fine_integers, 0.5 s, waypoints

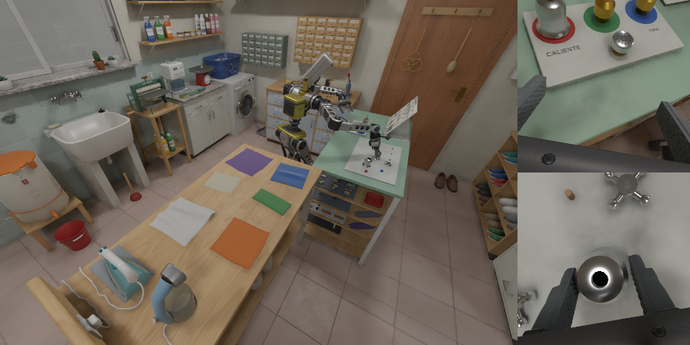R 169 -707 897, 18 -37 -91, -90 -44 0, 50. L 519 -142 952, -11 -77 -63, -99 14 0, 110. Base. Camera -1332 -1322 1797, 44 64 -63, 83 -56 1
16945,-70687,89726,24404,-15138,5274,5007,51927,-14182,95184,15475,-17909,7384,11000,0,0,0

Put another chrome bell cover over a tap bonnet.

16946,-70683,91133,24421,-15134,5252,4156,51917,-14182,95168,15461,-17978,7396,11000,-4,0,1
